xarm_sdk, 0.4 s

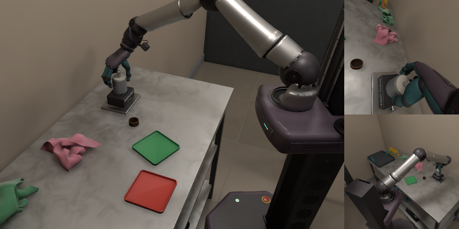R 652 -292 112, 0 -1 -100, 86 51 -1, 66, tips 15 6 124, 23 87 125, 6 87 126, -10 40 66, -22 40 59. Base. Camera 483 784 766, -4 -79 -61, -100 4 2
arm.set_servo_cartesian([652.2, -292.0, 112.3, -179.4, 0.5, 120.9])
arm.set_gripper_position(586)
arm.move_thumb(15.2, 6.1, 124.4)
arm.move_index(23.5, 87.5, 125.1)
arm.move_middle(6.1, 87.2, 125.5)
arm.move_ring(-9.5, 40.2, 65.5)
arm.move_little(-21.6, 39.5, 59.1)
base.move(0.0, 0.0, 0.0)

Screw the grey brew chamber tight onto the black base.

arm.set_servo_cartesian([651.4, -294.7, 111.6, -179.7, 0.2, 157.6])
arm.set_gripper_position(584)
arm.move_thumb(14.6, 6.0, 124.4)
arm.move_index(23.6, 87.6, 125.1)
arm.move_middle(6.1, 87.0, 125.5)
arm.move_ring(-9.6, 40.1, 65.2)
arm.move_little(-21.4, 39.5, 58.5)
base.move(0.0, 0.1, 0.0)
